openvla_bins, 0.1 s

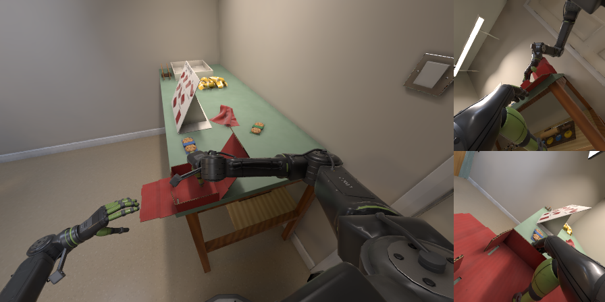R -122 83 637, -13 58 81, -47 -75 46, 96, tips 15 -9 122, 21 104 125, 4 105 125, -12 106 122, -28 102 103. L -349 247 589, 69 14 71, -48 82 31, 96, tips 15 12 123, 21 -106 124, 4 -106 125, -12 -107 121, -28 -104 102. Base. Camera 1370, 0 -76 -66

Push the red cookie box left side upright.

128 128 128 128 128 128 255 128 128 128 128 128 128 128 128 128 128 128 128 128 128 128 130 127 128 129 130 126 255 128 126 129 128 129 128 128 130 128 128 130 128 128 128 128 128 128 128
